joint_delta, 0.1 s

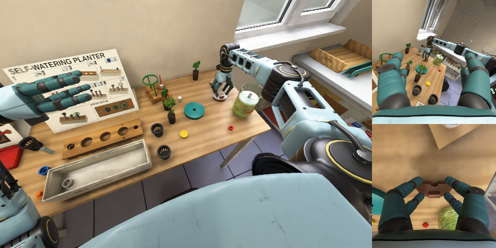R joints 77 43 -85 43 -93 86 -84, 564 -425 37, -11 1 -99, -10 -99 0, 41, tips 19 -29 131, 19 29 131, -19 29 131, -19 -29 131. L joints 21 26 9 125 -79 77 -98, 436 117 358, 26 -96 -7, -88 -26 41, 112, tips 19 66 131, 19 -66 131, -19 -66 131, -19 66 131. Torso joints 730. Base. Camera 119 -27 557, 50 -20 -84, -37 -93 0

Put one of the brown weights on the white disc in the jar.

R495500500501499494501501t500500500i500501500m500501500r500500500 B500500500
